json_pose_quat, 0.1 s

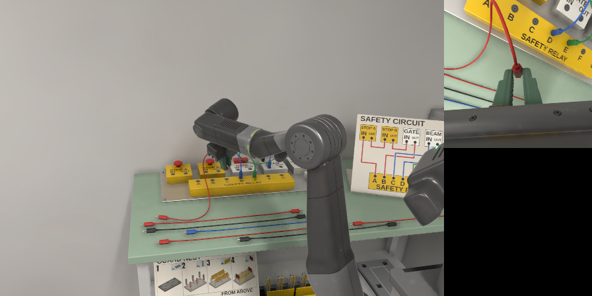R 594 184 1009, 35 -13 -93, 48 -83 30, 13. Base. Camera -498 411 1575, 89 -17 -41, -18 -98 2
{"arm": {"position": [0.594, 0.184, 1.009], "rotation": [0.116, 0.943, 0.272, 0.154], "gripper": 0.013}, "base": [0.000, 0.000, 0.000]}

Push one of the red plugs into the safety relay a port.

{"arm": {"position": [0.620, 0.211, 1.008], "rotation": [0.088, 0.951, 0.212, 0.207], "gripper": 0.000}, "base": [0.000, 0.000, 0.001]}
